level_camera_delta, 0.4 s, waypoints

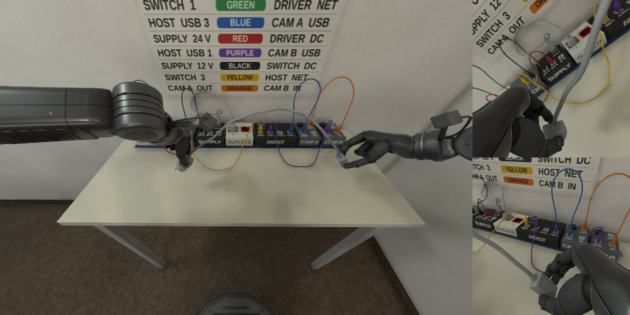R 312 321 318, -58 81 -1, -5 -3 100, 20, tips 15 28 124, 24 62 126, 6 62 125, -10 43 56, -22 41 51. L -144 320 323, -3 100 -2, 4 -2 -100, 9, tips 16 -29 124, 16 -60 126, 7 -45 63, -10 -43 56, -22 -42 51. Base. Head 0 35. Camera 467, 0 70 71, 100 0 0

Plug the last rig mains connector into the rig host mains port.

R498499499500500500485t502516496i499491497m499494498r500499500l500500500 L498500499500500500491t503478493i503522491m500500500r500500500l500500501 B509459500
